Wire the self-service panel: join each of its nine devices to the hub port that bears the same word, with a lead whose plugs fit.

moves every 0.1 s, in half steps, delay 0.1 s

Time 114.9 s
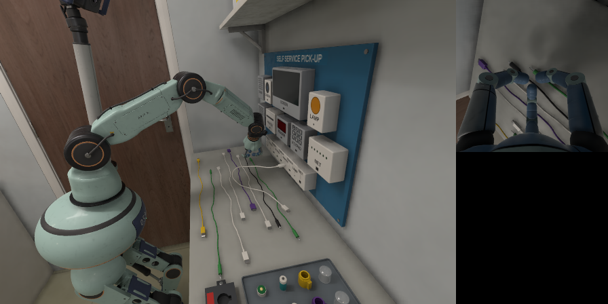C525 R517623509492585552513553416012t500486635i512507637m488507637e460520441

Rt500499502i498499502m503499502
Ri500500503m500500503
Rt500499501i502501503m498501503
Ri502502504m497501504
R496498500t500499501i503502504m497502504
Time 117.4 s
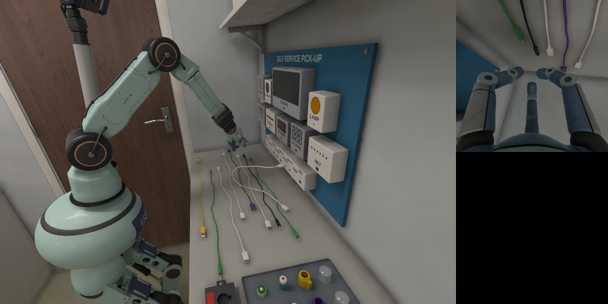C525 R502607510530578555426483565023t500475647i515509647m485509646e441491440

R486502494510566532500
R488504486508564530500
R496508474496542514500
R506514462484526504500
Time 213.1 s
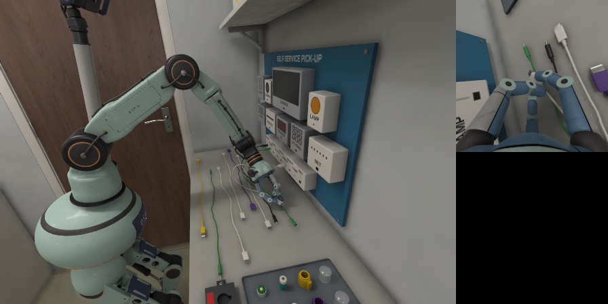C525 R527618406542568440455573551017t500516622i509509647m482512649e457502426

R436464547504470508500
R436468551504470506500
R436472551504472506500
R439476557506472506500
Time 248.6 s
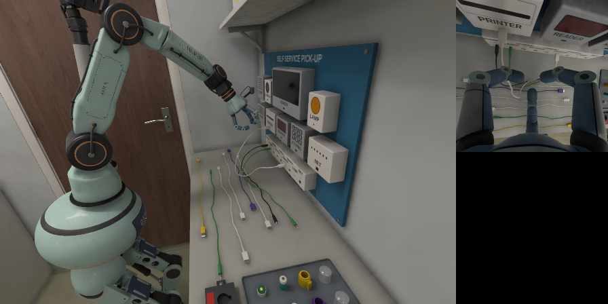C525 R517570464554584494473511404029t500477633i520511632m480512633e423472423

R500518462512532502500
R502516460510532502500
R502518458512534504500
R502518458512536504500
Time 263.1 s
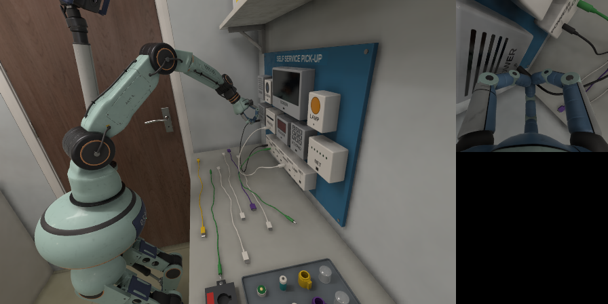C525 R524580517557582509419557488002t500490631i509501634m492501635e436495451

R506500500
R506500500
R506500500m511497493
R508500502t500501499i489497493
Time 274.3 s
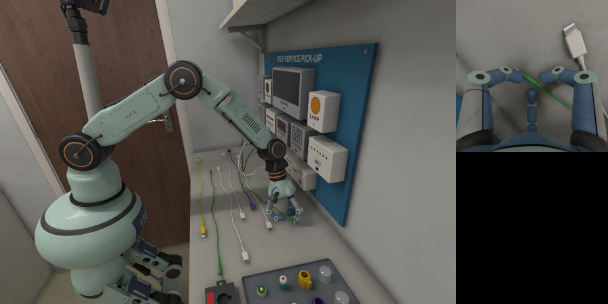C525 R538632391518594472448533579029t500477632i520511632m480511632e465511407

R498502500t500506500i496498500m504498500
hold
R498504500i496498500m504498500
R498506500t500503500i496498500m504497500
R498508500t500503501i496498500m504497500
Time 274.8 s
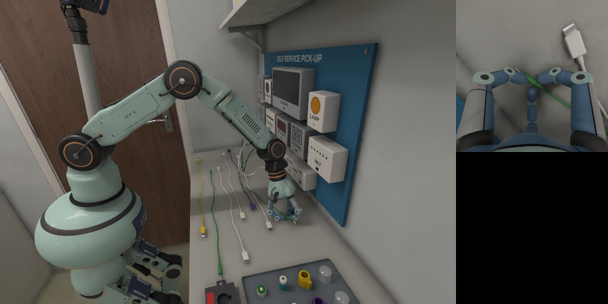C525 R538632391519594472448534579019t500483632i515509632m485509632e465511407

R496508500i496498500m504498500
Ri496497500m504498500
Rt500503501i496497500m504498500
Ri496497500m500500499
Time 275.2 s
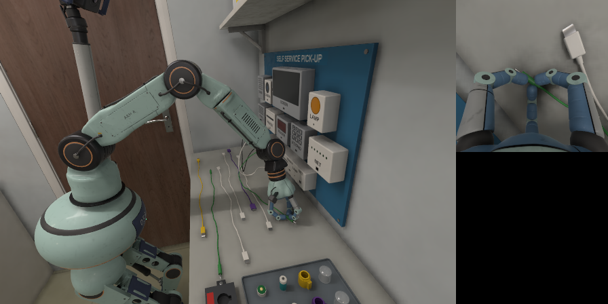C525 R538632391519594472448534578011t500484632i510506633m488507633e465511407

Rt500504501i495498500m500500499
Ri500500499
Rt500503501
Rt500503501
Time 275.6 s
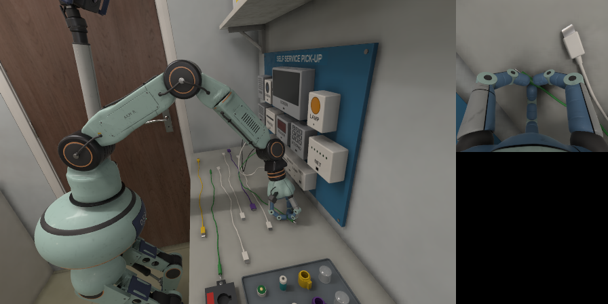C525 R537632391519594472448534578008t500489631i510505632m488507633e465511407

hold
Rt500502502
hold
Rt500501502
R498506500t500501503
R498504500t500501503
R498500500t500502503
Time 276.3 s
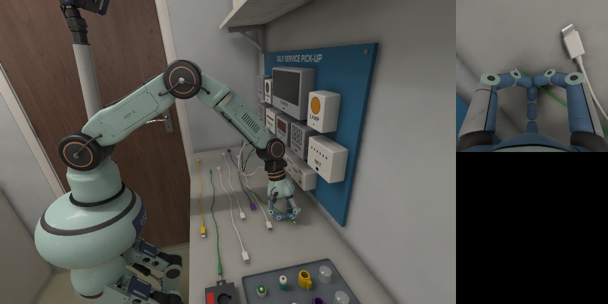C525 R537632391519594472448534579006t500492630i510505632m488507633e465511407

R498498500t500502502
R498494500494500496500t500499501
R498488500486500492500t500501499i496498498m504498498
R498482502480500488500t500503497i493496496m507496496
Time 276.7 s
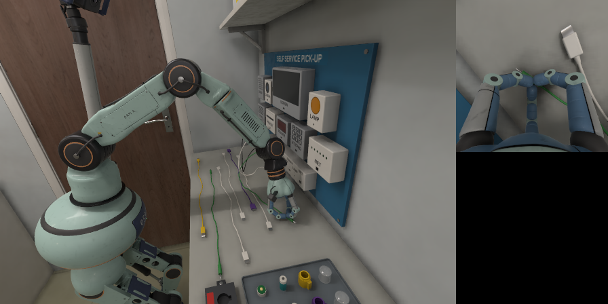C525 R537630391521593469449537577005t500493632i510505632m488507632e464509408

R498482504476500484500t500504497m507496496
R500484504472500482500t500502501i497498501m503498502
R500486504474500482500
R500492502484500488500i497498501m503498501
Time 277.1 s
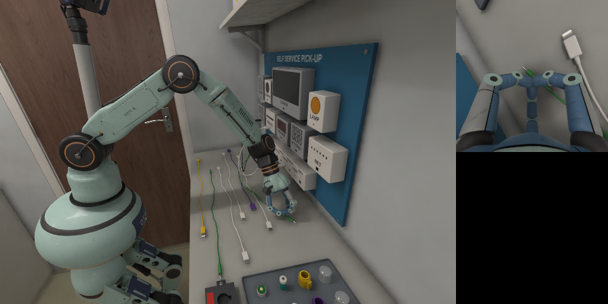C525 R537626391531583453454556569000t500494633i507504633m492505633e463507414

Ri498499499m502499499
Rt500505497i495497496m505497496
Rt500507495i492495494m508496494
R500502500502500502500m507496494
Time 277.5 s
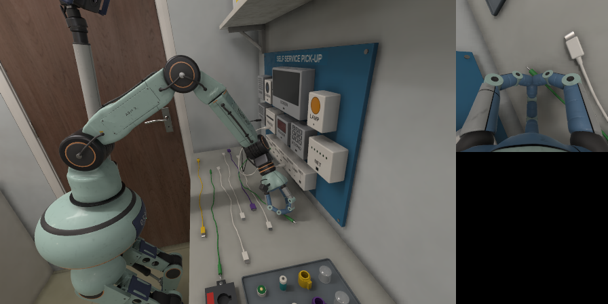C525 R537625391534579450456561566000t500494634i507504633m493504633e463508414

R500504500510500508500t500501497i497498496m502498496
R502508498518500514500t500491499i506504499m493503499
R502508498522500516500t500485500i513507499m488507500
R502508500522500516500t500486502i512507501m488507501
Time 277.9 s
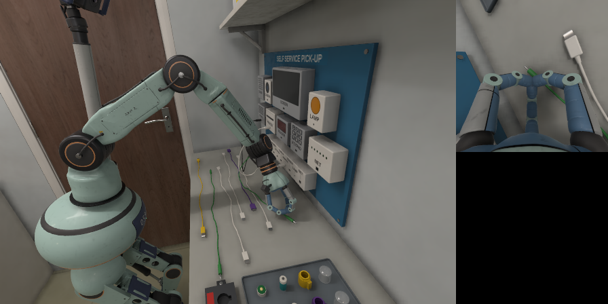C525 R537627391528586457452551571006t500489632i509506632m490505631e463508411

R502508498522498514500t500491500
R502510498522498514500
R502514498514500508500m499501500
R500516502
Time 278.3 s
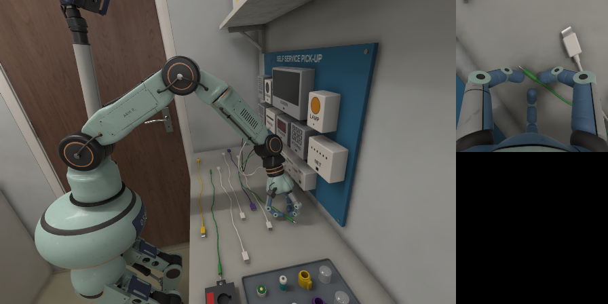C525 R537629391519594471447535578029t500477633i519511633m480511632e464509407

R500514502
R500510500
R500506500
hold
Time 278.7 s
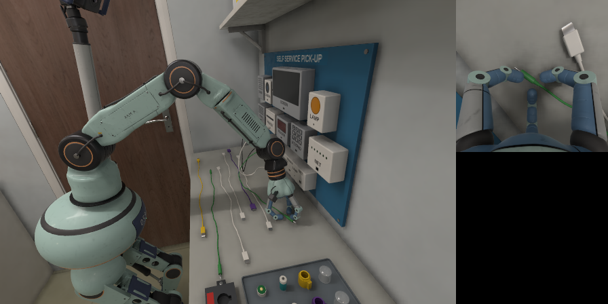C525 R537632392518594472447534578029t500477633i519511633m480512632e465511407

R498500500
hold
Rt500506500i496497500m504498500
R500502500
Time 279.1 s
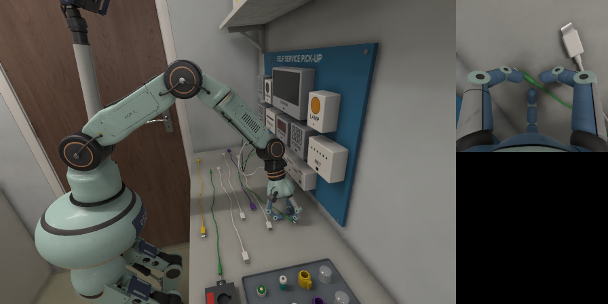C525 R537632392519594472447534578029t500477633i519511633m480512632e465511407

R500504500t500505500i495497500m504497500
R498506500t500504500i495498500m504497500
R498508500i495498499m504497500
R498508500i495497500m504498500
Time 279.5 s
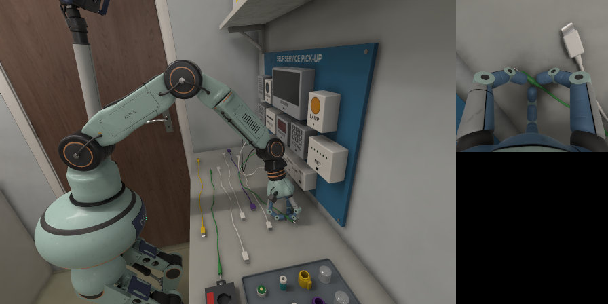C525 R537632392519594472447534578016t500484632i513508633m485508633e465511407

Rt500502501i496497500m504498500
R498508500t500502501i496497500m504498500
Rt500502502i495497500m504498500
Rt500502502i499500500m500500499
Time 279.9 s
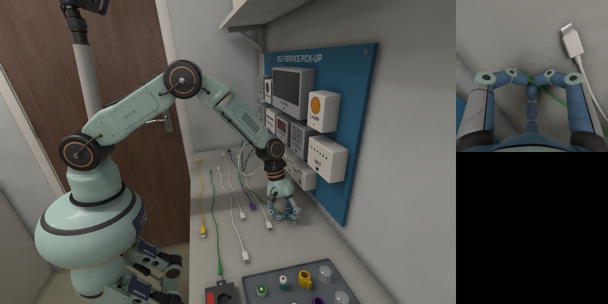C525 R537632392519594472447534578008t500487631i509505634m489506634e465511407

R498510500t500503502m500500499
hold
Rt500502502
Rt500497502i499499499
Rt500498501i496498497m504498498
Rt500499501m504498497
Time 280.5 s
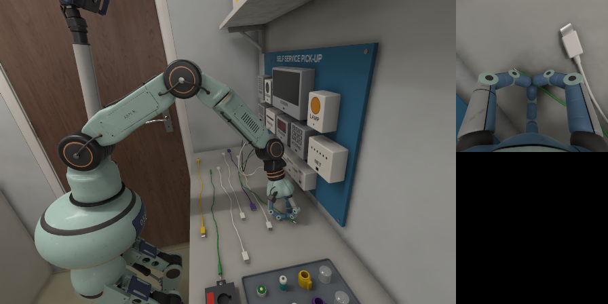C525 R537632392519594472447534578006t500489629i508505633m489506633e465511407

Ri496498497
hold
R500504500498500500500
R500500500494500496500
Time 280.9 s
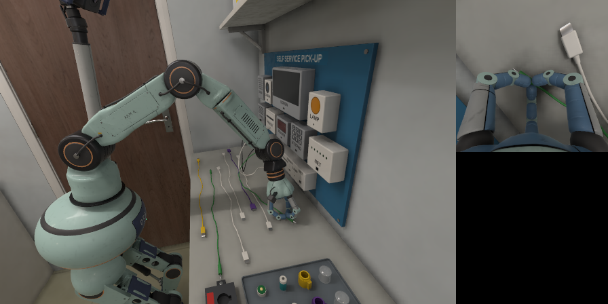C525 R537632392519594471447535578005t500489629i508504633m489505632e465511407

R498498500490500494500
R498494502486500492500
R498490504480500488500
R498486504478500486500
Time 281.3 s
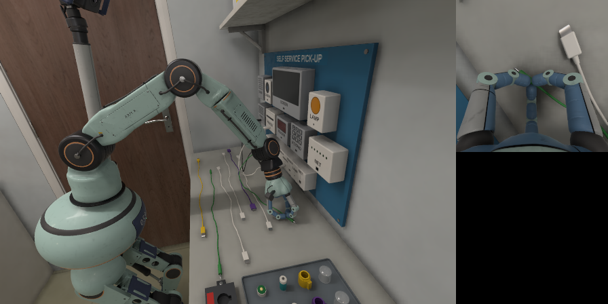C525 R537631392525589461450546573005t500488631i508504632m489505632e464510411

R498484504480500486500
R500482504480500486500
R500482504486500492500
R500484502494500496500
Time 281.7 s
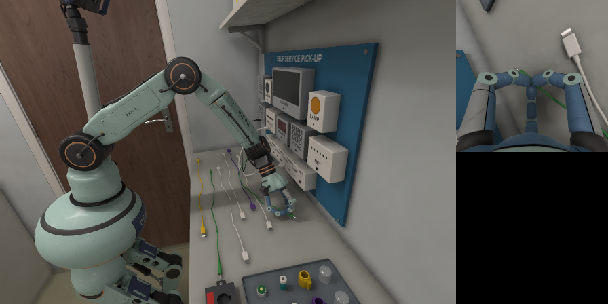C525 R537627392533580450455560566005t500488631i508504632m489505632e463508415

R500490500
R500498500498500500500
hold
hold
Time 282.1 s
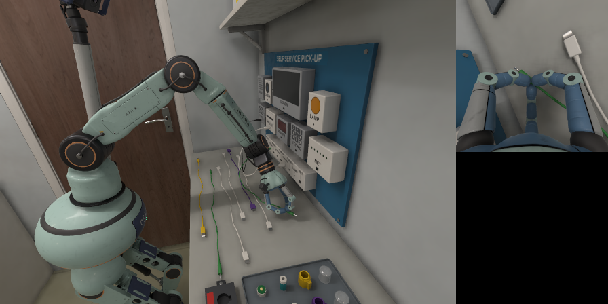C525 R537626392533579449455561565005t500488631i508504632m489505632e462508415

R480492498500498504500t500501500i495498497m505499498
R460482500498496508500t500502499i494498496m506498497
R438472511496490514500
R424466525496486518500
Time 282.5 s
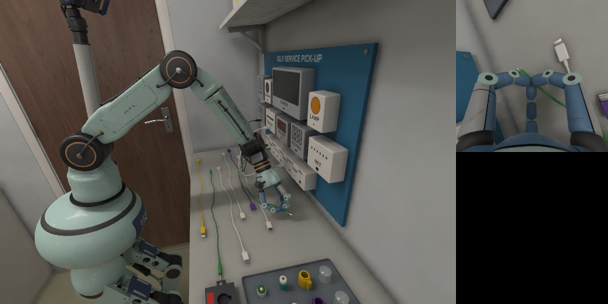C525 R529622393531580449449559563004t500489630i508503632m490505632e459502415

R420462537496482518500i493498496
R426464549496480518500
R433470559496478518500
R439476567496476516500
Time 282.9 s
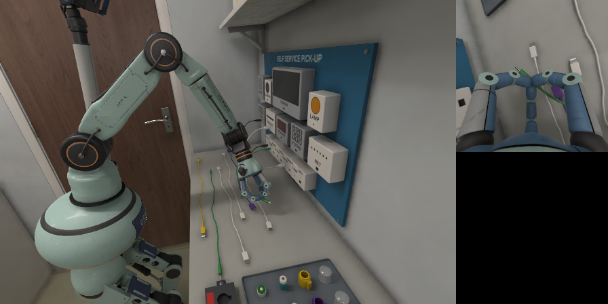C525 R512614403529582451433554551004t500490630i508503633m489504632e449490419

R443480575498476514500t500501500i493497495m507498496
R445482581500474512500
R449484580500474512500
R451484578498474510500
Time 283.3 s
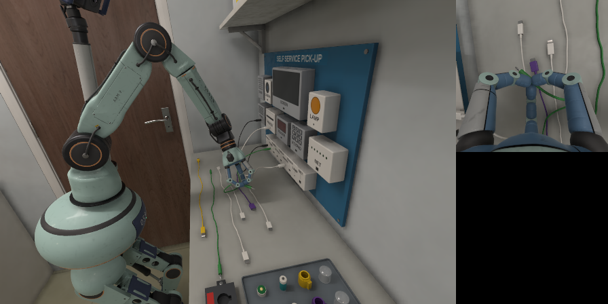C525 R500610420531584456420548536004t500490630i508503633m490504632e440484425

R453482580500472510500
R455478582500472508500
R461476584502472506500
R469474588502472504500
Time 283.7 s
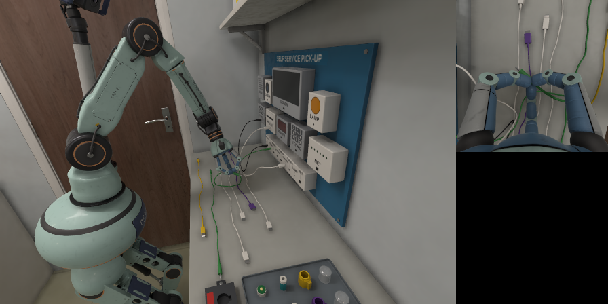C525 R490605438535586462412544517003t500490630i508503633m490504632e431479430

R477474586504474502500
R483472588506474500500
R485468588506476498500
R487466586506478498500
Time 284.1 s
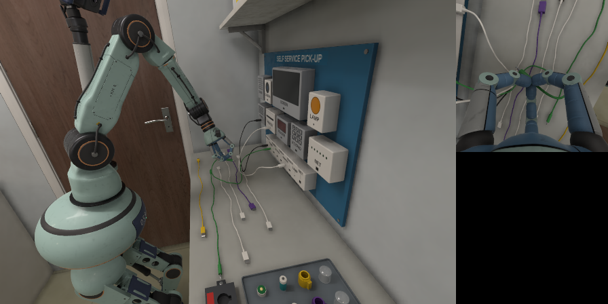C525 R485600456541587471410544502003t500490630i508503633m490504632e426477433

R487464586508478496500
R487462584508480496500
R489458584508480496500
R491460574508482496500
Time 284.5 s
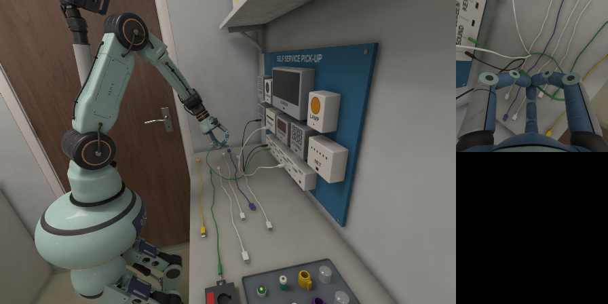C525 R482590477548586484412547489003t500490630i508503633m490504632e419474435

R494474546506488498500
hold
R502500500500500500500
hold
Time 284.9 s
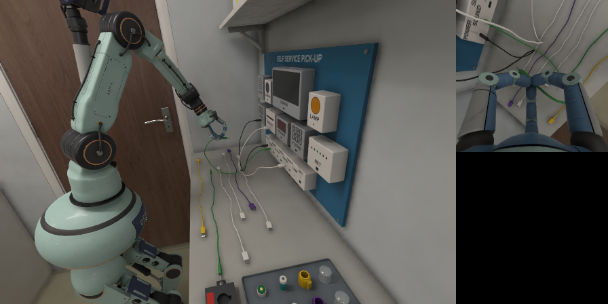C525 R481587483550586488413548486003t500490630i508503633m490504632e418474436

hold
hold
R500500500
R504494508502498500500
R508482520
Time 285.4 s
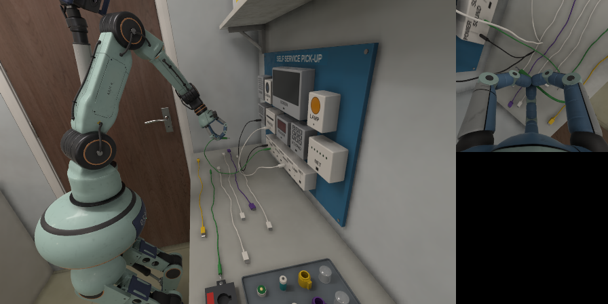C525 R481587483550586489413548486003t500490630i508503633m490504632e418474436

R516466534504496498500
R524452550506492496500
R529444556508492496500
R533440556510494496500
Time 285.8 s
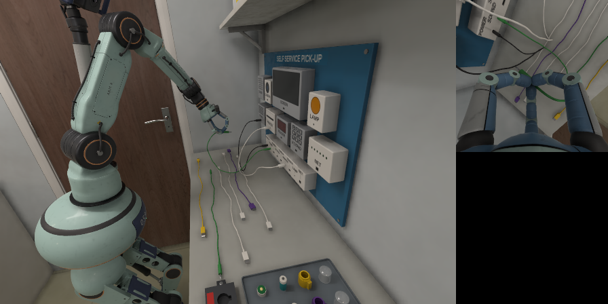C525 R485578492551586494415550484003t500490630i508503633m490504632e417474436

R536438552510494496500
R538438548510494494500
R546440544510496494500
R552446542510498494500
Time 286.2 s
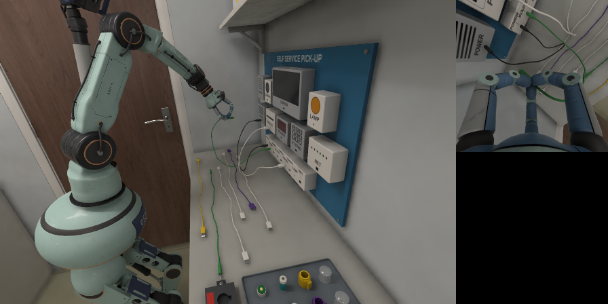C525 R493565504554584502417554484003t500490630i508503633m490504632e418474437

R560452539510498494500
R566458535508498496500
R570460529506500496500
R576464525506500496500
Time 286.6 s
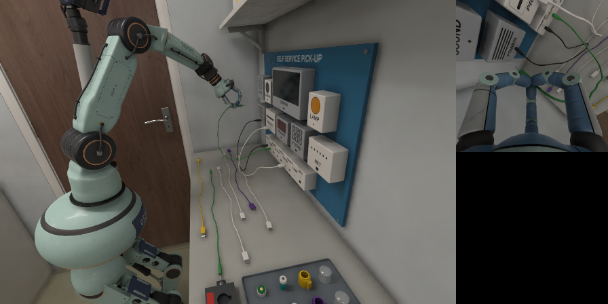C525 R507554513556582508419557487003t500490630i508503633m490504632e423479441

R572474515
R556490505
R536498502
hold
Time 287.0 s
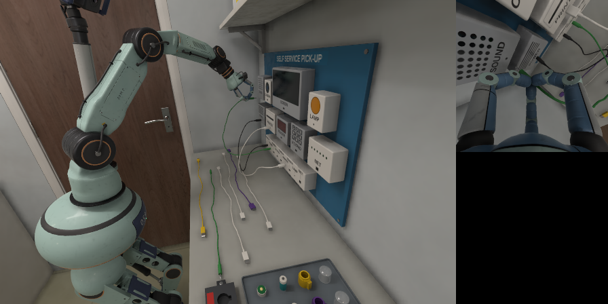C525 R521550516557582509419558488003t500490630i508503633m490504632e429486445

R502498500
hold
hold
R506500500
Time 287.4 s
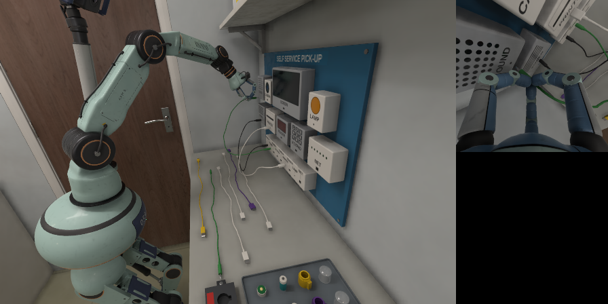C525 R522550516558581509420558488003t500490630i508503633m490504632e429485445

R508500502
R510500504
R510498504
hold
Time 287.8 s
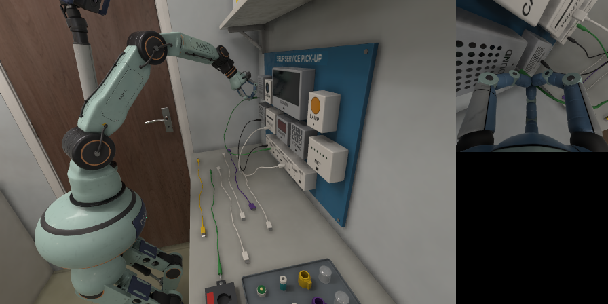C525 R524550516558581509420558488003t500490630i508503633m490504632e431487446

Rt500501500
hold
hold
R498500500500502496500
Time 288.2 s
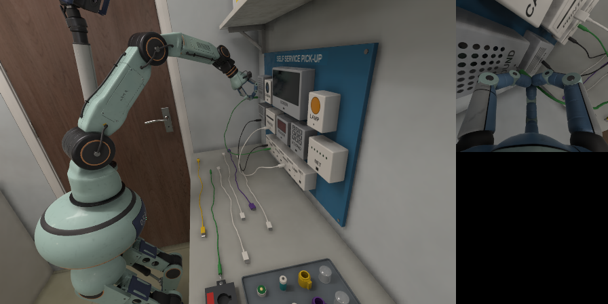C525 R524549517558581510420558488003t500490630i508503633m490504632e431487446

R498500500500504494500
R498500500500506494500
R498500500502506492500
R498500500502506492500
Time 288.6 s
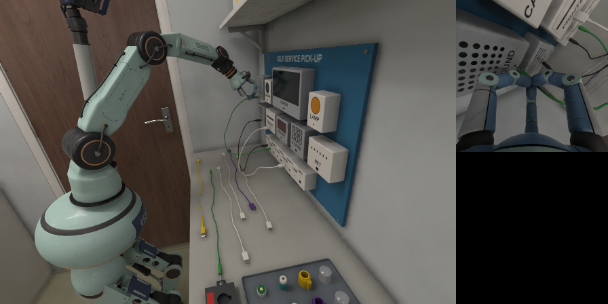C525 R524549516561579508422561490003t500490630i508503633m490504632e430486446

R498498500500506494500
R500500500500504496500
hold
hold
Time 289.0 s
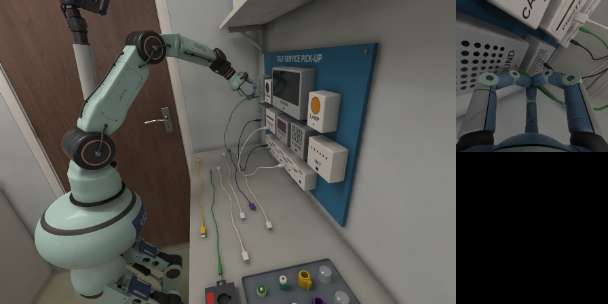C525 R524549516565576506424565494003t500490630i508503633m490504632e429486446

hold
hold
hold
R500500498
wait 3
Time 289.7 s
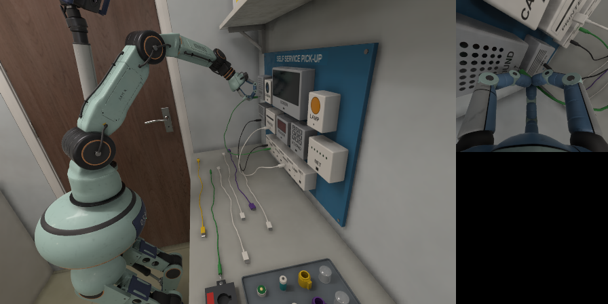C525 R524549516565576506424565494003t500490630i508503633m490504632e429486446

R502500500
hold
R502500500
R504500502
hold
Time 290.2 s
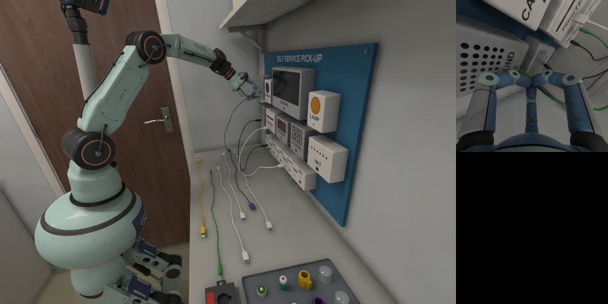C525 R524549516565576506424565494003t500490630i508503633m490504632e429486446

R504502500
R504500500t500501500
R504500500
hold
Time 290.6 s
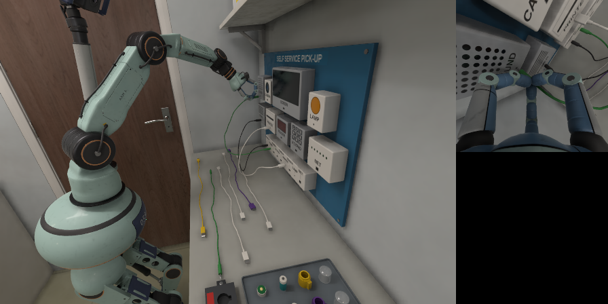C525 R525549516565576506424565494003t500490630i508503633m490505632e429487447

hold
R504500502500500498500t500502499i491496494m508497495
R504500502500500494500t500505498i487494491m512494492
R504500502502500492500t500506497i486493489m513494491
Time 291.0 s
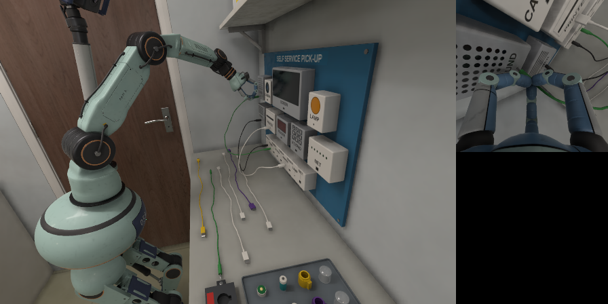C525 R525549516566575506426567494003t500491630i508503633m490505632e429486447

R504498500502500492500m513493490
R506498500502500492500t500505497m513494490
R506500500502500492500m513494490
R506500500500500494500i485493488
